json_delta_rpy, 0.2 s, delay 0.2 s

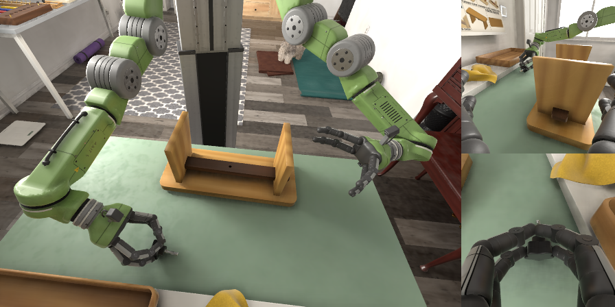R 635 -247 46, 36 73 -58, 90 -44 0, 0, tips 19 -8 141, 18 3 139, -18 26 146, -18 -24 146. L 554 213 170, 0 -100 0, -100 0 0, 126, tips 18 91 135, 18 -91 136, -18 -91 136, -18 91 136. Base. Camera 839 -133 572, -65 17 -74, 21 98 4

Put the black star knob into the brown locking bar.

{"right": {"position": {"x": -1.3, "y": -0.1, "z": 12.8}, "grip": 0.12, "thumb": {"thumb_x": 0.0, "thumb_y": 2.7, "thumb_z": -1.5}, "index": {"index_x": 0.0, "index_y": -4.2, "index_z": -1.7}, "middle": {"middle_x": 0.0, "middle_y": -3.7, "middle_z": -1.8}, "ring": {"ring_x": 0.0, "ring_y": 4.2, "ring_z": -1.5}}}
